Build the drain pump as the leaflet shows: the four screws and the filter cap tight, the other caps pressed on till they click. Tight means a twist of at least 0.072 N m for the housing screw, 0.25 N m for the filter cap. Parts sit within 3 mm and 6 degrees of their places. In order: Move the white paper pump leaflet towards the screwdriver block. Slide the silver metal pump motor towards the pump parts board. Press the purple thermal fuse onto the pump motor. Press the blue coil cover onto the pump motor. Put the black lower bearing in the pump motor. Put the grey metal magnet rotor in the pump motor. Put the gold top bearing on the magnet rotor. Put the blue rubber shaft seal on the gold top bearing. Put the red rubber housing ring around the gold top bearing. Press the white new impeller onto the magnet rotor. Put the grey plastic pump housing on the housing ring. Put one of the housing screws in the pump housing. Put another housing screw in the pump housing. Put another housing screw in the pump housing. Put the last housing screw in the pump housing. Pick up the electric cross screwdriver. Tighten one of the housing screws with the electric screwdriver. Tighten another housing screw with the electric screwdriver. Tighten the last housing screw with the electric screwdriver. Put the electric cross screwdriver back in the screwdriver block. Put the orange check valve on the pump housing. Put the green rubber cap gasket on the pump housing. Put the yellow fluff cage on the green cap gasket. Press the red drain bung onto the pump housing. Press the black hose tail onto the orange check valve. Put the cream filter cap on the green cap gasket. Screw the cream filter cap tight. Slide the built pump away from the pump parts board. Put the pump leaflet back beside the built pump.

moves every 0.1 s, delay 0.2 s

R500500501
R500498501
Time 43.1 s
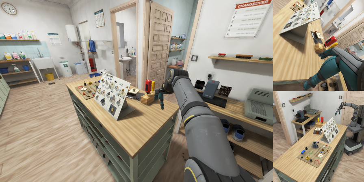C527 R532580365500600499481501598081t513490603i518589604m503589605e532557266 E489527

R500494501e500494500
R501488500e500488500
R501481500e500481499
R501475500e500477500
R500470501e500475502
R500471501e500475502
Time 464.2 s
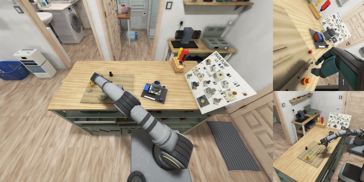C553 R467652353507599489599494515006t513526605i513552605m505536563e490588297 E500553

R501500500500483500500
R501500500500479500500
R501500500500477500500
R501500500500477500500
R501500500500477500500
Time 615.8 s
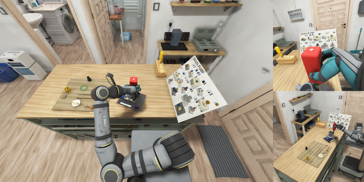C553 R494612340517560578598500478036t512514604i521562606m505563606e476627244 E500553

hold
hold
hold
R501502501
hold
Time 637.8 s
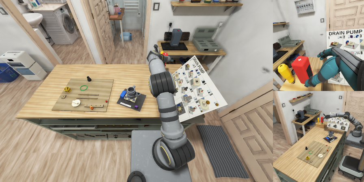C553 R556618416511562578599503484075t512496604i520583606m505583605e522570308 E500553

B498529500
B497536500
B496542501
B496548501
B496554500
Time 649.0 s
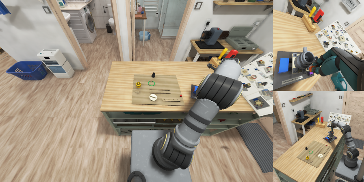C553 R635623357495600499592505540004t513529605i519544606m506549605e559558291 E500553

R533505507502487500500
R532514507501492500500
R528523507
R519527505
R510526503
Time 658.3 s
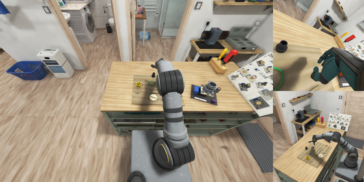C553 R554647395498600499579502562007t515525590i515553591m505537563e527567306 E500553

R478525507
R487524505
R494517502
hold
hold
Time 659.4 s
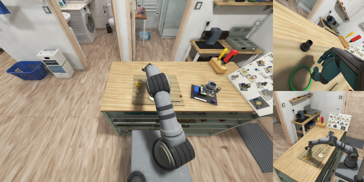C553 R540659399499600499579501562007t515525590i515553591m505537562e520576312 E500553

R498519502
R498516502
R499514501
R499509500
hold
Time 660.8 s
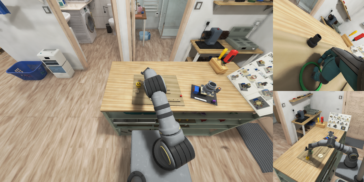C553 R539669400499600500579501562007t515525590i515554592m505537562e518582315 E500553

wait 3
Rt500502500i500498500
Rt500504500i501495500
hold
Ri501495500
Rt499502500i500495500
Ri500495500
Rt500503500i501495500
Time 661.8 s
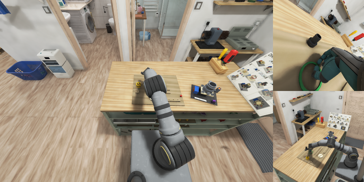C553 R539669400499600499579501562002t515529590i516549592m505537562e518581315 E500553

Rt500504500
Rt500499500i499500500
Rt501501498i500498498
Rt501503498i501496498m500500497
Ri501497498
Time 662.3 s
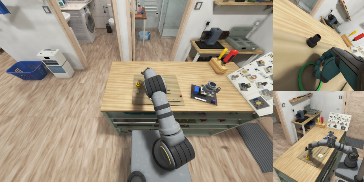C553 R539669400499600500579501562000t514531591i516544592m505537562e518581315 E500553

hold
Ri500496498m500500497
hold
Rm500500497
hold
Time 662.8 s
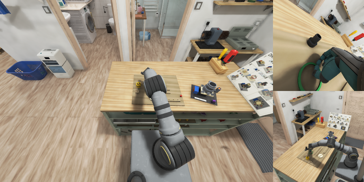C553 R539669400499600499579501562000t515531590i516544591m505537559e518581315 E500553

R502500500
Rt500504498m500501498
hold
hold
R501499499
R501497499
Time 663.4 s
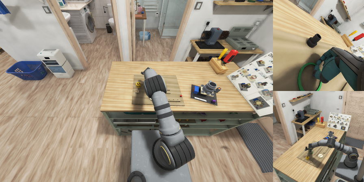C553 R539669400499600499579501562000t515530590i516544592m505538554e518581315 E500553

R501495500
R500493500
R500491500
R501489499
R501487500
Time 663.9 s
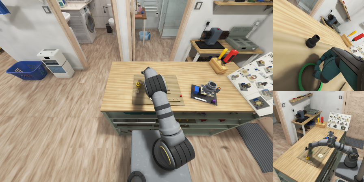C553 R539667399499600499579501562000t515530590i516544592m505538554e518581314 E500553

R501485500
R500484501
R500484501
R500488500
hold
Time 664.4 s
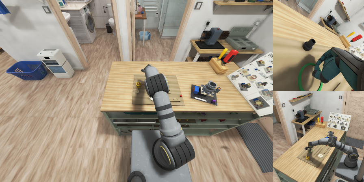C553 R539662399499600499579501562000t515530590i516544592m505538554e519578313 E500553

R501498500
hold
hold
R507494495
R513489490500499500500
R516489487501493501500
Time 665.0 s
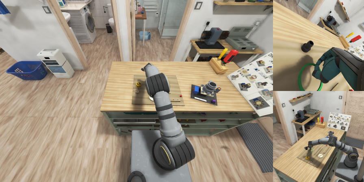C553 R539659400499600499579501562000t515530590i516544592m505538554e520576312 E500553

R515494487501487501500
R514498488500482501500
R513500488500480501500
R514502488500479502500
R516503487500478502500
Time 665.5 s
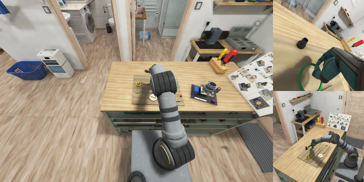C553 R546656394498600500568502574000t515531590i516544592m505538554e523569307 E500553

R518504486500479502500
R519504485501479502500
R518504486501479502500
R517505488501479501500
R515505490500479501500
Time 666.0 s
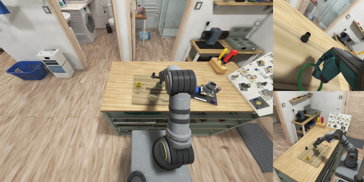C553 R553658389496600499540502592000t515531590i516543592m505538554e535563303 E500553

R514505491500479502500
R514505490501481502500
R515506490501484502500
R514511489501489501500
R513516490
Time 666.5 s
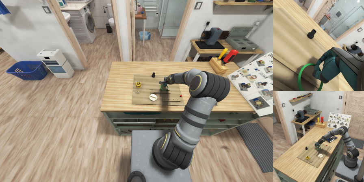C553 R559660384495600498513502599000t515531590i516544592m505538554e557562299 E500553

R508513493
hold
R501502499
hold
hold
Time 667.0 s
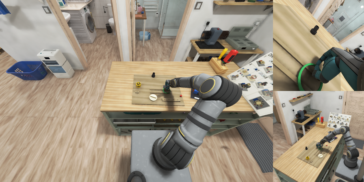C553 R563665381494600499503501600000t515531590i516544592m505538554e566565297 E500553

R499503501
R499505501
R499506501
R499504500
R500502500
hold
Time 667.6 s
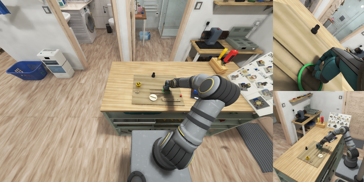C553 R563667381494600499503502600000t515530590i516544592m505538554e566566298 E500553

hold
R500500500t500502500i500498499
Rt499500500i500499500
Rt500499500i500501500
Rt500498500i500502500
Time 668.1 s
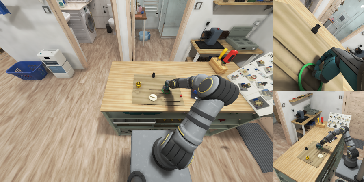C553 R563667381494600499503501600000t515531590i516544592m505538554e566566298 E500553

Rt500497500i499503500
Rt500496500i499504500
Rt500494501i499508500m500500502
Rt500497500m500498504
Rm500499505
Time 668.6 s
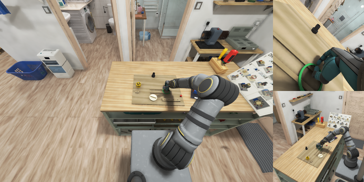C553 R563667381494600499503501600002t514528590i515547592m505538554e566566298 E500553

Ri500502500m500500505
R500497499m500500504
R500491498m500500503
R500483492500500499500
R501476484500500497500
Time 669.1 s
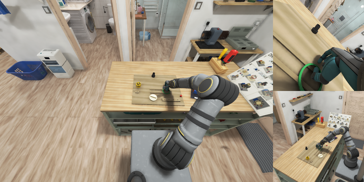C553 R563667381494600499503501600008t514525590i515554592m505537561e566566298 E500553

R500475479500500496500
R500478480500500496500
R499485486
R500492493
hold
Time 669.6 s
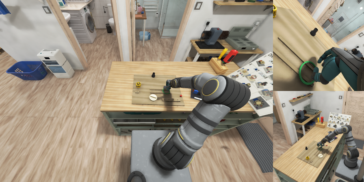C553 R563658375498600499503501600008t514525590i515554592m505536562e562559290 E500553

hold
hold
Rt500500501i500501501m500500501
Rt501495506i499508508m499500508
Rt501485513i500521513m499512529
Rt501471512i504530510m499531539
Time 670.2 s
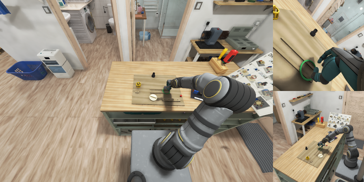C553 R563656373499600499503501600008t514525591i515554592m505536562e561557288 E500553

Rt499473507m500549531
Rt498481501i503510500m501536515
Rt498491498i503505499m501522501
Rm501511499
hold
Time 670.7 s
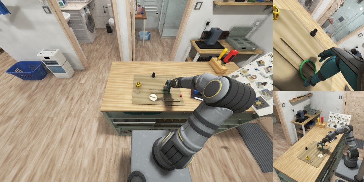C553 R563656373499600499503501600077t514493604i518586605m504579606e561557288 E500553

hold
R500499500t500505501i500497501m500496500
R500498500i500495501m500495500
Rm500495500
Rt500505501m500499500
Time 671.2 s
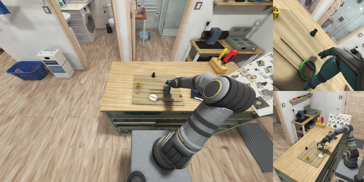C553 R563656373499600499503501600081t513491603i520588605m505588605e561557288 E500553

R501499500t500501501m500499500
hold
hold
R500508500
R500515500
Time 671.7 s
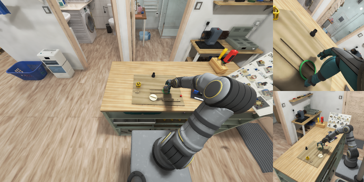C553 R563655373499600499503501600077t513495605i520584605m505584605e562557287 E500553

R500519501
R500518501
R500516500
R500513500500501499500
R501509499
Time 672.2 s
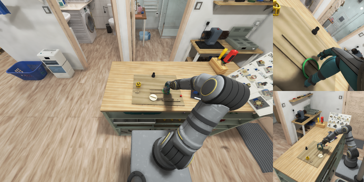C553 R563661373499600499503501600077t513495605i520584605m505584605e561559291 E500553

hold
hold
hold
R499499501t500501500i500497500m500497500
R498499502t500503500i500495500m500495500
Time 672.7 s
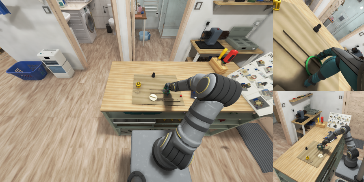C553 R563665372499600499504501600076t513495605i520584605m505584605e559560294 E500553

Ri500495500m500495500
Rt499503499i500496500m500495500
R500498501t499503499i500495500m500495500
R500496501t500503500i500495500m500495500
R500492501t500505500i500495500m500495500
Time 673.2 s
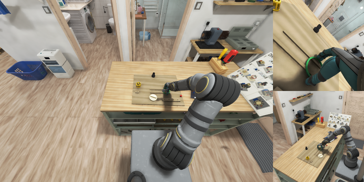C553 R563665373499600499504501600066t513499605i520577605m505577605e559560294 E500553

R500488500t500505500i500495500m500495500
R500483500t500502500i500499500m500499500
R500480500t500506501i500498500m500498500
R500480500t500511501i500497500m500496500
R500483500
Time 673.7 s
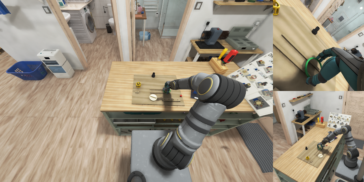C553 R562660373500600499504501600060t513501604i520573605m505574605e559558291 E500553

R500489501t500509500i500495500m500495500
Rt500506499i500495500m500495499
Rt500499499m500496500
Rt500503499i500495500m500495500
Rt500504500i500495500m500496500
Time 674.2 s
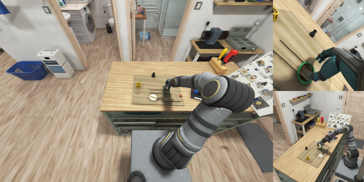C553 R562654373500600499504501600041t513514605i520567605m505567605e560556287 E500553

Rt500504500i500495500m500495500
Rt500504500i500495500m500495500
Rt500504500i500495500m500496500
R500500499t500496500i500505500m500505500
R500502496t500489500i500513500m500512500
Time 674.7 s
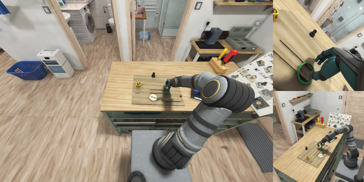C553 R562654373499600499504501600030t513517604i520560605m505560605e560556287 E500553

R500504494t500484500i500517500m500517500
R501504495t500482500i500517500m500518500
R500502497t500486500i500512500m500513500
Rt500492500i500507500
hold
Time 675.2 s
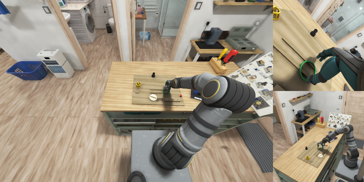C553 R562655371499600499504501600067t513500605i520579606m505579605e560556287 E500553

hold
R501508501
R501515501499499500500
R501519501
R500519500
R500516500
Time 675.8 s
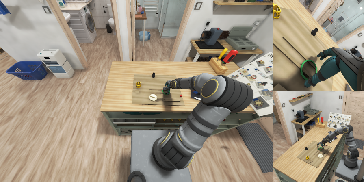C553 R562657371499600499504501600076t513495605i520583606m505583605e560557289 E500553

R500514500
R501509500
hold
hold
hold
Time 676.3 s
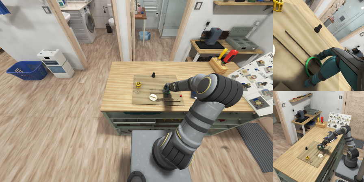C553 R563665371499600498503502600076t513495605i520583606m505583605e559559293 E500553

hold
hold
R500499501
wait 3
Rt500502500i500499500m500497500
Rt500504500i500497500m500495500
Rt500504500i500497500m500495500
Rt500503500i500497500m500495500
Rt500503500i500497500m500495500
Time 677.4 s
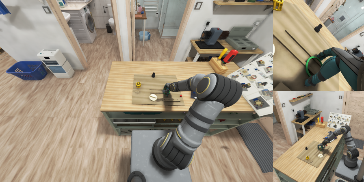C553 R563665371500600498503502600072t513497605i520582606m505581605e559559293 E500553

Rt500503500m500495500
Rt500503499i500497499m500495500
Rt500498500m501500500
Ri500497500
R499498500i500494500m500501500
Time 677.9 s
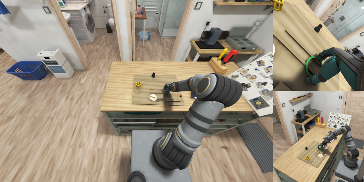C553 R563665371500600498503502600062t513501605i520577606m505574605e559559293 E500553

R499495500
R500491500t500499500i500495500
R500488500t500503500i499500500m500498500
R501484500t500509501i500499500m500496500
R500481500t500512501i500498500m500495499
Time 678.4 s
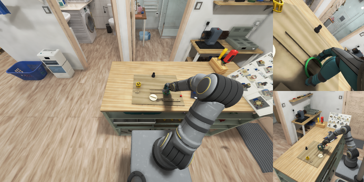C553 R562664371499600498503502600063t513498605i520571605m505575605e559559292 E500553

R500480500t500509501i500496500
R500481500t501508500i499494500m500496499
R501488500
R501494500m500496500
hold
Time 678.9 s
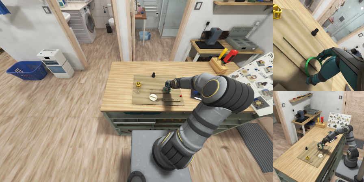C553 R562656371500600498503502600059t513501605i520572605m505573605e560556287 E500553

hold
hold
R507492500e510501492
R515483500500501501500
R530477499501503500500
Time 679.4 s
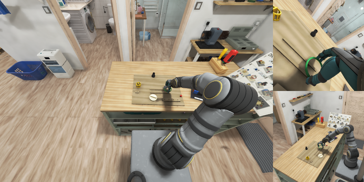C553 R562654371500600498503502600059t513500605i520572605m505572605e560556286 E500553

R540476498500506500500
R547478497500512500500
R549481497500516500500
R552482497500518500500t499509501i500495500
R555482497500517500500
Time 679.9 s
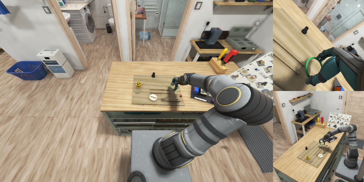C553 R575645371499600498510502599059t513500605i520572605m505572605e566556279 E500553

R559481496500516500500
R560481496500515500500
R559481496500515500500
R559480497500515499500
R559481498500516499500
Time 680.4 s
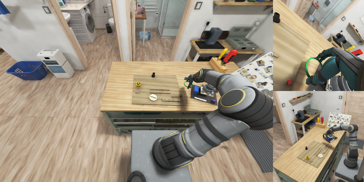C553 R600637369498600499535502594059t512501605i520572605m505572605e569557277 E500553

R558482499499517499500
R553487499499518500500t502509501e513513511
R548491498500518499500e512514512
R543498498500513499500e514516510
R539504499
